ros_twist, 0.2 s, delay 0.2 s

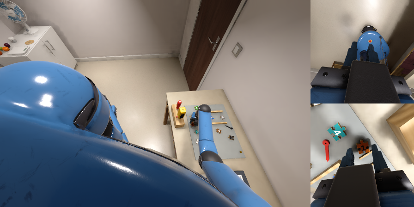R 542 -61 54, 0 0 -100, -11 99 0, 44. L 219 472 171, 0 0 -100, 64 -77 0, 26. Base. Camera 88 36 914, 45 27 -85, 52 -86 0

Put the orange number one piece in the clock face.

right_twist: {linear: {x: 0.004, y: -0.003, z: -0.037}, angular: {x: 0.00, y: 0.00, z: 0.00}}
right_gripper: {position: 0.044}
left_twist: {linear: {x: 0.000, y: 0.000, z: 0.000}, angular: {x: 0.00, y: 0.00, z: 0.00}}
left_gripper: {position: 0.026}
cmd_vel: {linear: {x: 0.000, y: 0.000}, angular: {z: 0.00}}
